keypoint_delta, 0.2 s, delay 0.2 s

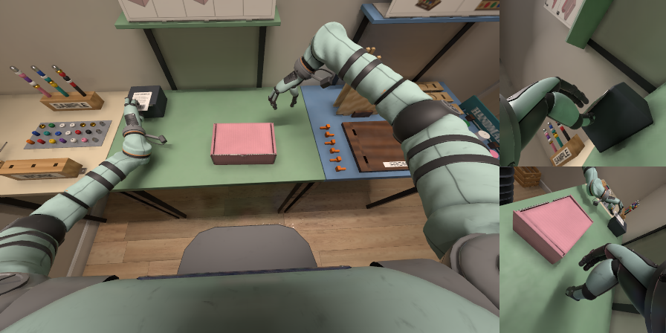R 122 425 454, 12 99 0, -99 12 -1, 45, tips 13 11 104, 17 68 106, 3 68 105. L -417 468 478, -29 50 82, 16 87 -47, 21, tips 13 -24 104, 17 -56 105, 3 -59 105. Base. Camera 545, 1 89 45, 100 -1 0

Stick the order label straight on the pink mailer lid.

R500499499504500500495501500t500500500i500499499m500500500 L499499500501504497500496501t499500501i500501500m500503501 B500500500
